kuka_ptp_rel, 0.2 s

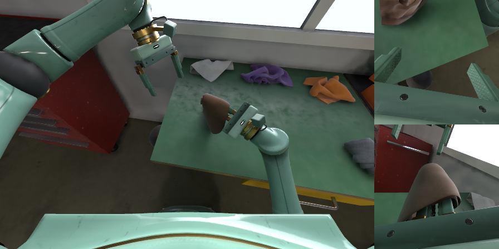R joints 1 8 -4 125 -114 51 73, 471 -90 936, 65 76 9, 60 -58 54, 6. L joints 94 22 -71 77 147 -123 -33, 522 66 983, -29 -31 -91, -73 68 0, 109. Torso joints 259. Base. Head 0 57. Camera 169 0 1280, 54 0 -84, 0 -100 0

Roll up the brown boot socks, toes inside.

R: PTP_REL {A1 0.23, A2 -2.02, A3 1.15, A4 -0.08, A5 -1.89, A6 3.00, A7 6.56}
R: GRIP(5.8)
L: PTP_REL {A1 -0.10, A2 0.07, A3 0.03, A4 0.08, A5 -0.07, A6 0.05, A7 -0.05}
